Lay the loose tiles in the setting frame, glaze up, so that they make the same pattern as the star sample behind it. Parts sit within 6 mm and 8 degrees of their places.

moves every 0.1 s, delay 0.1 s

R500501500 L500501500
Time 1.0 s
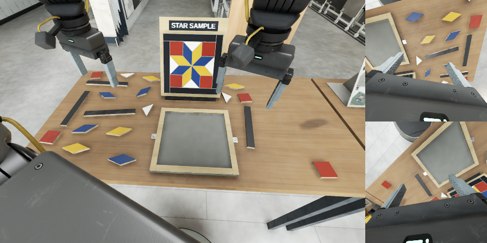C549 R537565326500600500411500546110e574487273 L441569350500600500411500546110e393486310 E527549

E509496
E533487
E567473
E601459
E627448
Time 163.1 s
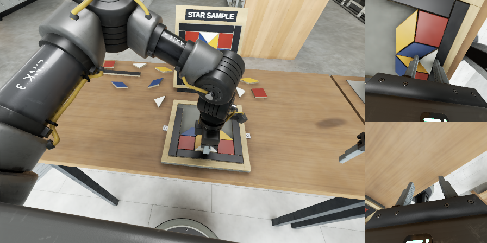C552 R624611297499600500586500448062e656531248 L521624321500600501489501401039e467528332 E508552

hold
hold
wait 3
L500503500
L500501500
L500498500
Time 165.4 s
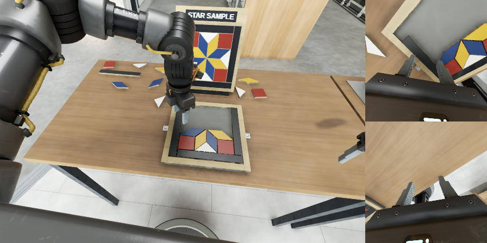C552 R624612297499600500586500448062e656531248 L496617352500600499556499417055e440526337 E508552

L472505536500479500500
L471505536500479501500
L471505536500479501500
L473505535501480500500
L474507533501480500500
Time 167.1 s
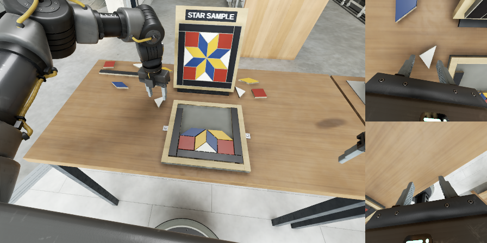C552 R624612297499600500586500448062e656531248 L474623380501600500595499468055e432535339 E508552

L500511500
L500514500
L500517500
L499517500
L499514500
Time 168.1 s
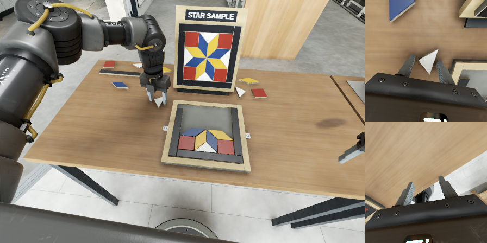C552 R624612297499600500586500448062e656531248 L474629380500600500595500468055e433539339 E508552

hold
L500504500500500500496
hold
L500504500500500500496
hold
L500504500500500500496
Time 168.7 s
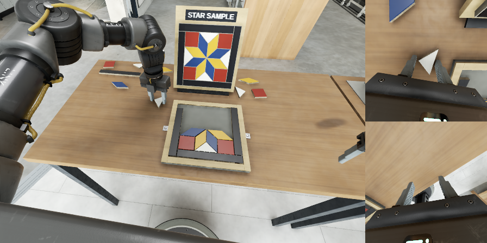C552 R624612297499600500586500448062e656531248 L474629380500600500595500468047e433539340 E508552

hold
L500503499500500500496
hold
L500503500500500500496
hold
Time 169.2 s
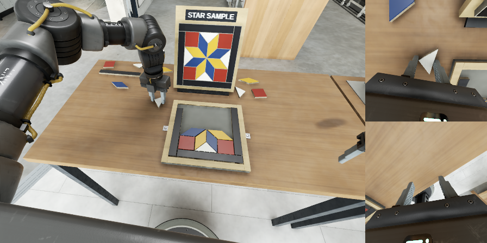C552 R624612297499600500586500448062e656531248 L474629380500600500595500468037e433539340 E508552

L500504500500500500496
hold
L499504500500500500496
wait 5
L500503500
L500501500
L500496500
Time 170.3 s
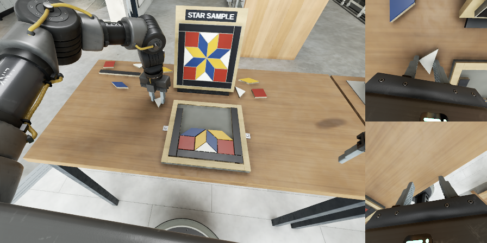C552 R624612297499600500586500448062e656531248 L474629380500600500595500468037e433539339 E508552

L500491499e501488498
L501486499
L502485498
L506485496500499500500
L510488493
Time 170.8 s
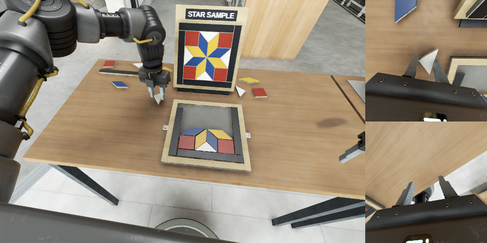C552 R623611297499600500586500448062e656531248 L474621380500600500595500468037e433532338 E508552

L518492489500498500500
L524497485500497500500
L531502480500497500500e518493499
L535504478499497500500
L537504476499497500500
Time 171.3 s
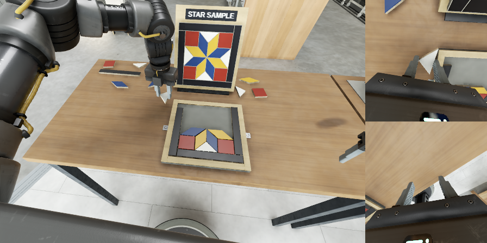C552 R624611297499600500586500448062e656531248 L485618373500600500596500472037e440529338 E508552

L538504476500497500500
L539504475500497500500
L539504475500497500500e528499497
L539504475500497500500
L539504475500497500500e531492492
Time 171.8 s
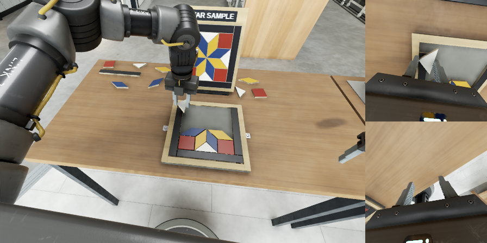C552 R624612297499600500586500448062e656531248 L504618361499600500597501477037e453530337 E508552

L538505475500497499500
L538503476500497500500
L538503476500497500500
L538503476500497500500
L538505476500497500500
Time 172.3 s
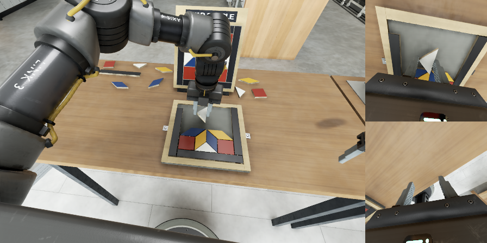C552 R624612297499600500586500448062e656531248 L522618350499600500598501482037e469530332 E508552

L537505477500497500500
L534507479500497500500
L529508482500497499500
L522510486500497499500
L515510491
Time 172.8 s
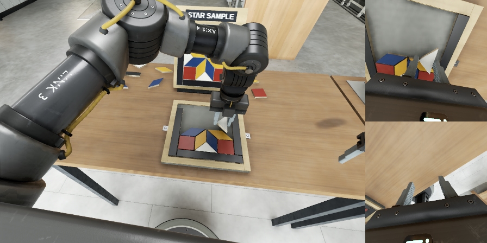C552 R623612297499600500586500448062e656531248 L538619340499600500599501487037e482533327 E508552

L508510494500499500500
L504510497
hold
L500506500
hold
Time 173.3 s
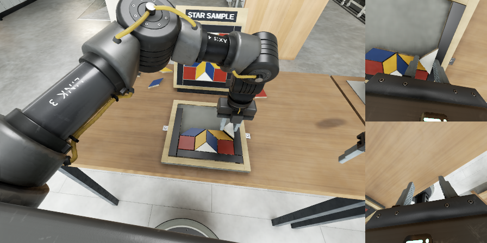C552 R624612297499600500586500448062e656531248 L542622337499600500599500489037e485534325 E508552

L499504500
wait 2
L500504500
hold
L500506500500499500500
L499507499
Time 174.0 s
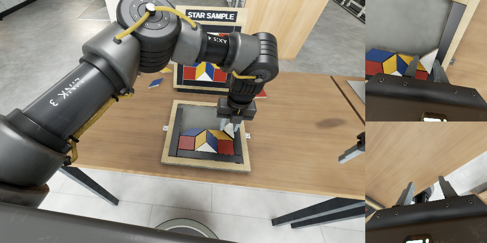C552 R624612297499600500586500448062e656531248 L542622337500600500599500489037e485535326 E508552

L499508499
L499507500
L500508500
hold
L500506499
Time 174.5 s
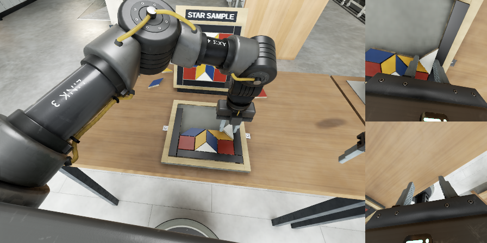C552 R624612297499600500586500448062e656531248 L542624337500600500599500490037e485536326 E508552

L500505500
hold
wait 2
L499504500500500500514
L499504500500500500508
hold
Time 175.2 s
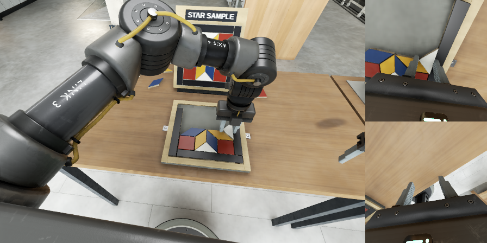C552 R624612297499600500586500448062e656531248 L542625337500600500599500490037e485536326 E508552

hold
hold
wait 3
L500502500
L500500499
L500495499
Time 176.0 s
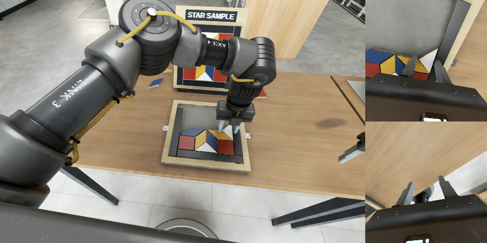C552 R624612297499600500586500448062e656531248 L542624337500600500599500490045e485536326 E508552

L500491500
L499486501e498485498
L498485500500499500500
L496485500500497500500
L493487500500495500500e491484501
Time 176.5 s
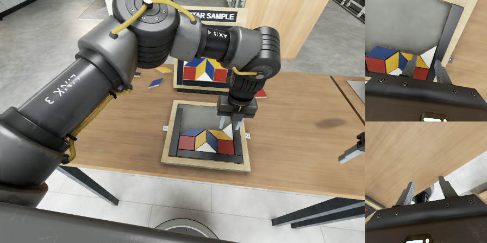C552 R624612297499600500586500448062e656531248 L541616337500600500600500491045e484530325 E508552

L486492501500492500500e486483503
L480497502500489500500
L473502503500486500500
L467503505500485500500
L459505505500484500500e461492513
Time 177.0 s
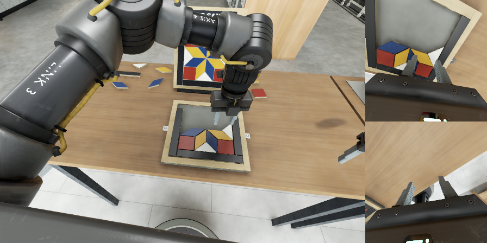C552 R623612297499600500586501448062e656531248 L533613338500600500600500508045e473526329 E508552

L454504505500483500500
L450503505500483500500e452491512
L449502505499483500500
L447503505499483500500
L446504506499483500500
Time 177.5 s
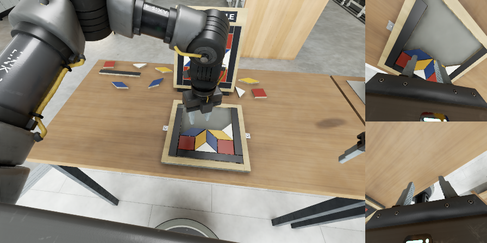C552 R624612297499600500586501448062e656531248 L510613341500600500594500535045e450523335 E508552

L446504506500484500500
L446504505500484500500e449498500
L446504505500483501500
L446504505500483501500e451493493
L446504505500483500500e453491490
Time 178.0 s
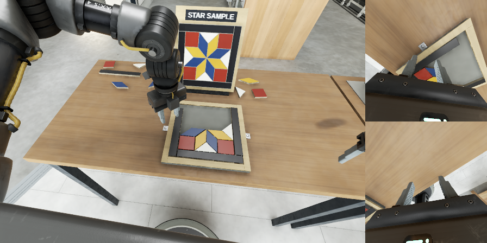C552 R624612297499600500586501448062e656531248 L484613343500600500580500560045e425522335 E508552

L445505505500484500500
L446504505499484500500
L447505505499483500500
L447504506500483500500e455501483
L447504506500483501500
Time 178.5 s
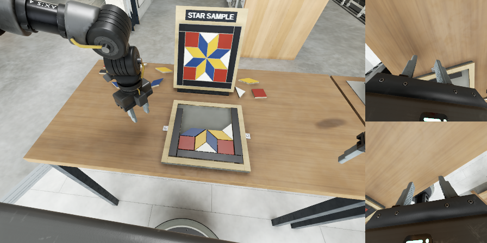C552 R624612297499600500586500448062e656531248 L458613346501600500560500580045e401522328 E508552

L448503506500484500500
L447503506500483500500
L446504506500483500500
L446504506500483501500
L449504506500484501500e469505477
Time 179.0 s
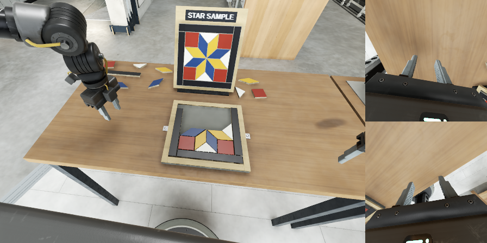C552 R624612297499600500586500448062e656531248 L432613349501600500535500594045e381525318 E508552

L452504506500483501500
L457504504500483500500
L462504503500484500500
L468504502500485500500
L475504503500487501500
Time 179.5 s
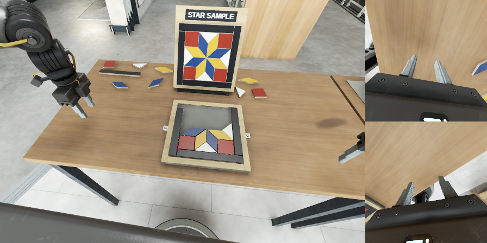C552 R624611297499600500586500448062e656531248 L411613351501600500509500600045e370528308 E508552

L483504502500490501500
L489504501500493501500
L495504501500496500500
L497504501
hold
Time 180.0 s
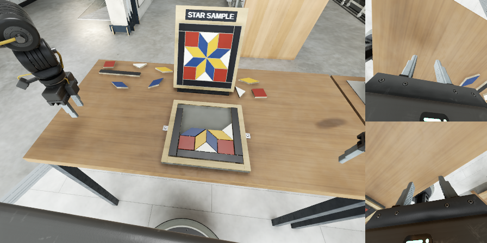C552 R624611297499600500586500448062e656531248 L404613352500600500495500600045e367529306 E508552

hold
hold
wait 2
B501500505
B503500517
B506500534
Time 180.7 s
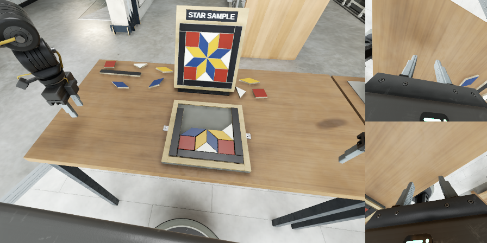C552 R623612297499600500586501448062e656531249 L404613352500600500495500600045e367529307 E508552

R499504502 L498505500 B509500551
R498503503 L497505500500499500500e499497498 B511501563
B512501570
L499504499 B512501569
R500504499 B511501563
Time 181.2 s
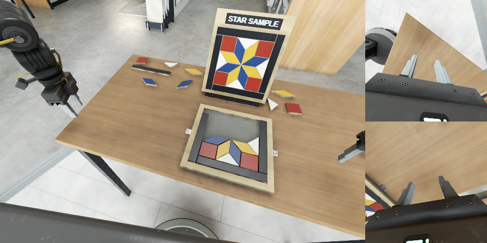C552 R623611298499600500586500448062e656531248 L404613352500600500494500600045e368528306 E508552

B509501552
L501503500 B507500538
B504500520
R501504498 B507500505
R502504497 L502503500 B519500499
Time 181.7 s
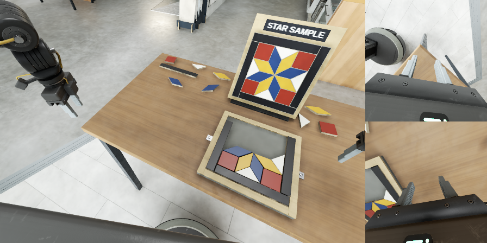C552 R624611298500600500586500448062e656531249 L404613352500600500494500600045e367529306 E508552

B535500499
B548500499
B553500499
B551500499
B542500500
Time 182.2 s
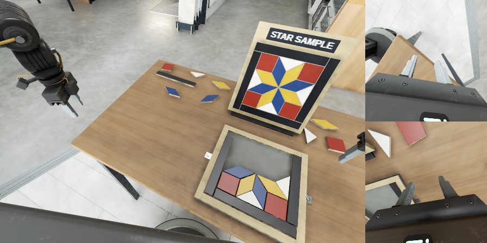C552 R624612297499600499586500448062e656531247 L404613351500600499494501600045e368528305 E508552

B527500500
B511500497
B503500489
B502500475
L502503500501501500500 B504500460
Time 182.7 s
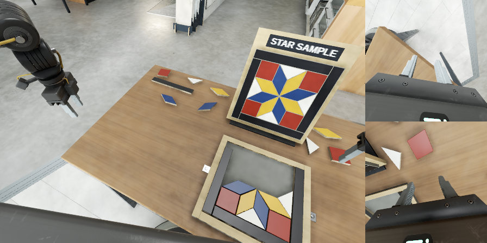C552 R624611298500600500586500448062e657531249 L404613352500600500494500600045e368528307 E508552

R502506501 L503504503500501500500 B506500447
L503504502 B507500436
B508499428
R501503498 L501503499 B508499424
B509499423
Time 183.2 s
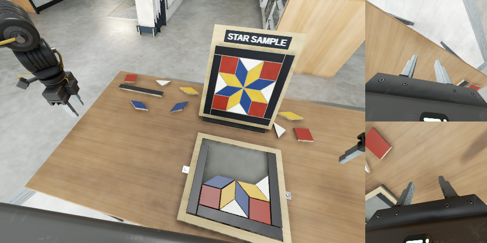C552 R624611297499600500586500448062e656531248 L404613352500600500495500600045e368528306 E508552

B509499426
B508499431
B507500440
R499504499 B506500453
L498504498 B504500466
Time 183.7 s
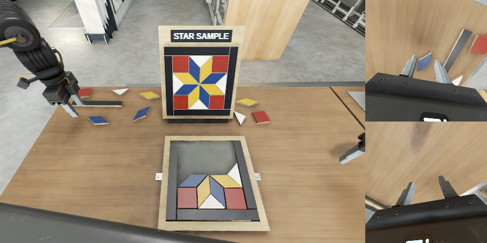C552 R624612297499600500586501448062e656531248 L404613352500600500495500600045e368528307 E508552

B502500481
R499503501
R498503501 L498504499
hold
hold
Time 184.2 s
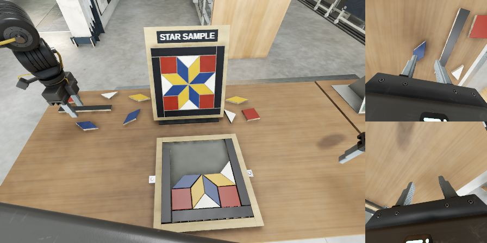C552 R624611297499600500586500448062e656531248 L404613352500600500495500600045e368528306 E508552

hold
hold
R500501500 L500501500 E503508
E512528
E521550
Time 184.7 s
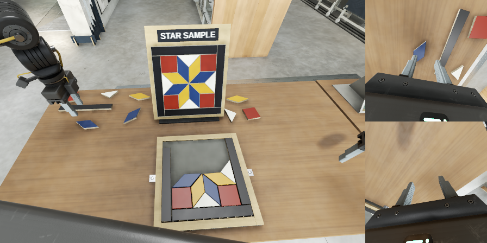C554 R624610296499600500585500447062e656530247 L405612354500600500496500600045e368528308 E509554

E525559
E520546
hold
hold
hold
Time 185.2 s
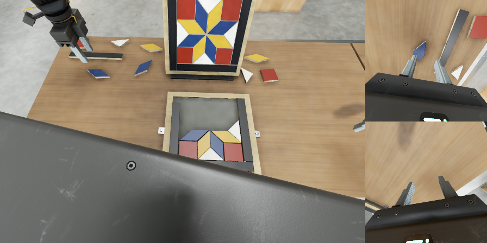C566 R630607288499600500580500440062e657527236 L417608365500600500505500600045e376524323 E514566

hold
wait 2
L499505505
L497507511500500500497
L495511520500500500507
L494515527
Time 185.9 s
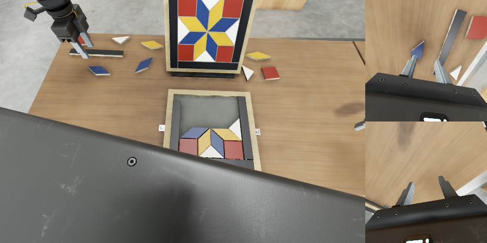C566 R630607288499600500580500440062e657527236 L416609370500600500506500600042e378525326 E514566

L493519531
L493521531
L494520525
L496518518
L497513509
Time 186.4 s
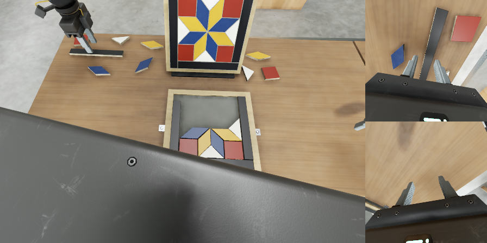C566 R630607288499600500580500440062e657527236 L413617382500600499506501600042e385528332 E514566

hold
L500505500
hold
L500505500
hold
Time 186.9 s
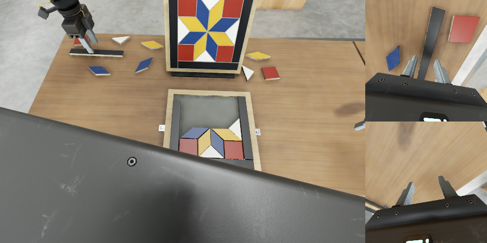C566 R630607288499600500580500440062e657527236 L413618383500600500506500600042e385529333 E514566

hold
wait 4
L501503500
hold
hold
hold
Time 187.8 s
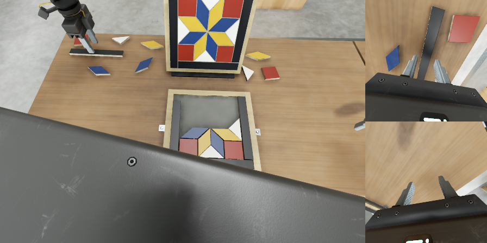C566 R630607288499600500580500440062e657527236 L413618383500600500506500600042e385529333 E514566

L500506500
L500507500500500501500
L500511500
L500514500
L499517500
L499516500
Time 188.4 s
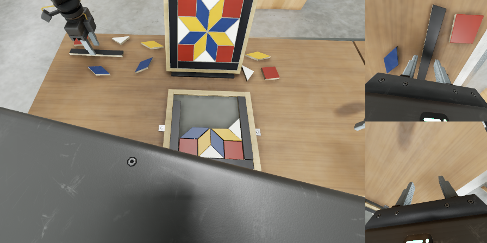C566 R630607288499600500580500440062e657527236 L413622383499600500506500600042e386531333 E514566

L499513500
L500509500
hold
hold
L500504499500500500496
hold
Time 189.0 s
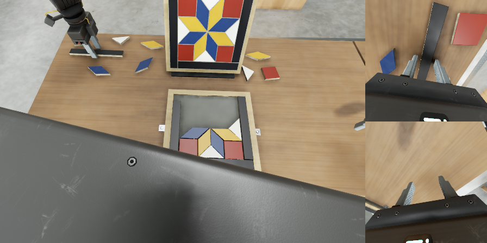C566 R630607288499600500580500440062e657527236 L413624383499600500506500600042e386533334 E514566

hold
L500504500500500500496
hold
L500504500500500500496
hold
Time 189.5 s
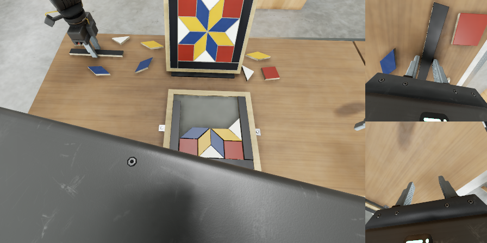C566 R630607288499600500580500440062e657527236 L413624383499600500506500600030e386533334 E514566

L500504500500500500496
hold
L500504500500500500496
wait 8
L500503500
L500500500
L500496500e501492499
